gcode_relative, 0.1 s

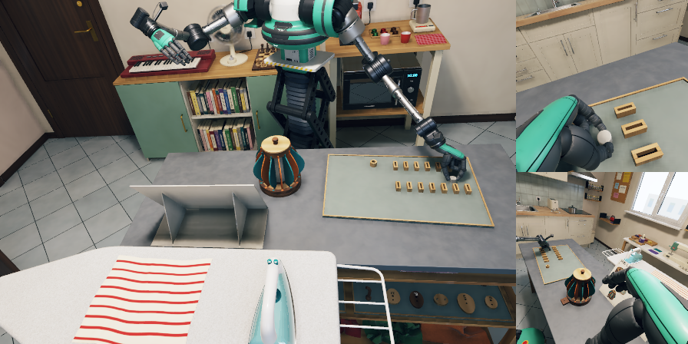R 468 -207 1266, -34 34 -88, 42 89 18, 96, tips 15 -12 123, 21 106 124, 4 106 125, -13 107 122, -28 104 102. L 152 783 806, 37 21 -90, 49 -87 0, 8, tips 15 -32 124, 15 -64 125, 7 -45 63, -10 -42 56, -22 -41 51. Base. Camera 1333 901 1764, -56 -53 -63, -60 79 -13

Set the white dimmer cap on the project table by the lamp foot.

T2 G91 G1 X-0.8 Y0.3 Z1.9 A0.0 B0.0 C0.0 S0.0
